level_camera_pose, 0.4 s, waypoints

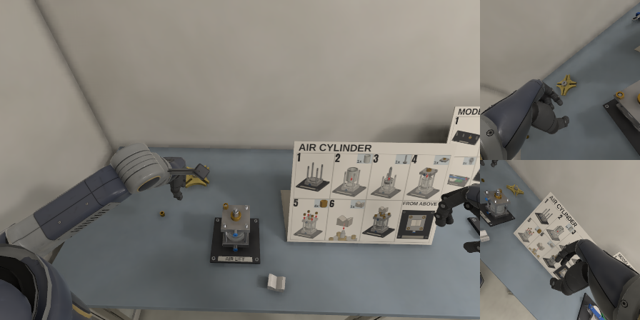R 378 377 200, 0 100 0, -26 0 97, 34, tips 15 22 125, 23 71 125, 6 71 125, -10 41 66, -21 39 60. L -158 505 391, 0 100 0, -2 0 -100, 15, tips 14 -26 125, 15 -67 126, 6 -43 74, -10 -40 66, -22 -39 59. Base. Head 15 45. Camera 668, 0 71 71, 100 0 0
R595594300500600500474500597034t500500500i500500500m500500500r500500500l500500500 L461626348500600500498500400015t500500500i500500500m500500500r500500500l500500500 B500500500 E500500

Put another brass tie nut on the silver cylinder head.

Rr500500499 L425626355499600500513500401015 E500499
